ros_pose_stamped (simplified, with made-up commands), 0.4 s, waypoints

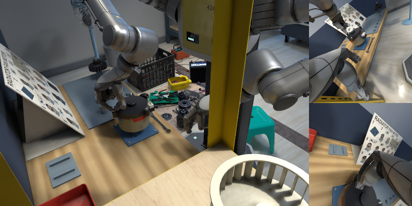R 587 14 110, 0 0 -100, 64 -77 0, 0, tips 18 41 123, 19 60 124, 7 48 68, -11 47 60. L 429 266 67, 0 0 -100, -56 83 0, 104, tips 9 10 133, 26 -112 134, 7 -112 135, -11 -43 71. Base. Camera 901 584 553, -53 -63 -56, -72 69 -8
right_pose: {position: {x: 0.5874, y: 0.0139, z: 0.1102}, orientation: {x: -0.940, y: -0.341, z: -0.001, w: 0.001}}
right_gripper: {position: 0.0000}
right_thumb: {thumb_x: 0.0180, thumb_y: 0.0407, thumb_z: 0.1226}
right_index: {index_x: 0.0190, index_y: 0.0602, index_z: 0.1240}
right_middle: {middle_x: 0.0073, middle_y: 0.0484, middle_z: 0.0680}
right_ring: {ring_x: -0.0108, ring_y: 0.0466, ring_z: 0.0605}
left_pose: {position: {x: 0.4287, y: 0.2657, z: 0.0672}, orientation: {x: 0.295, y: -0.955, z: 0.000, w: 0.002}}
left_gripper: {position: 0.1037}
left_thumb: {thumb_x: 0.0088, thumb_y: 0.0101, thumb_z: 0.1328}
left_index: {index_x: 0.0261, index_y: -0.1120, index_z: 0.1345}
left_middle: {middle_x: 0.0068, middle_y: -0.1124, middle_z: 0.1351}
left_ring: {ring_x: -0.0106, ring_y: -0.0433, ring_z: 0.0712}
base: {forward: 0.0000, left: 0.0000, turn_left: 0.000}

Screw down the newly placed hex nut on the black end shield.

right_pose: {position: {x: 0.5870, y: 0.0141, z: 0.1092}, orientation: {x: -0.975, y: -0.220, z: -0.001, w: 0.000}}
right_gripper: {position: 0.0004}
right_thumb: {thumb_x: 0.0190, thumb_y: 0.0472, thumb_z: 0.1203}
right_index: {index_x: 0.0201, index_y: 0.0545, index_z: 0.1211}
right_middle: {middle_x: 0.0073, middle_y: 0.0480, middle_z: 0.0683}
right_ring: {ring_x: -0.0108, ring_y: 0.0460, ring_z: 0.0608}
left_pose: {position: {x: 0.4284, y: 0.2645, z: 0.0675}, orientation: {x: 0.299, y: -0.954, z: 0.001, w: 0.001}}
left_gripper: {position: 0.1031}
left_thumb: {thumb_x: 0.0084, thumb_y: 0.0103, thumb_z: 0.1334}
left_index: {index_x: 0.0261, index_y: -0.1121, index_z: 0.1345}
left_middle: {middle_x: 0.0072, middle_y: -0.1132, middle_z: 0.1355}
left_ring: {ring_x: -0.0106, ring_y: -0.0433, ring_z: 0.0713}
base: {forward: -0.0001, left: -0.0003, turn_left: 0.000}
